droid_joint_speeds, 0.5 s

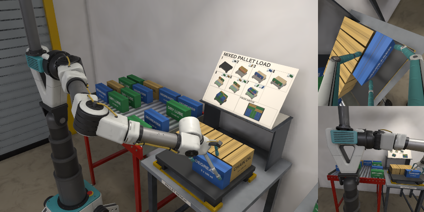R joints 100 118 -118 77 -65 43 -46, 315 -781 927, 56 -7 -83, -82 12 -56, 131, tips 0 -41 203, 76 44 199, -76 44 199. Torso joints 420. Base. Camera -514 -1198 1674, 67 59 -46, 66 -75 0

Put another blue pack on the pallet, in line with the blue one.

[-0.26, 0.04, 0.42, 0.21, -0.25, 0.24, 0.36, 0.31, 0.000, -0.033, -0.008, -0.031, -0.017, 0.000, 0.029, -0.017, 0.001, 0.002, 0.000, 0.000, 0.000]
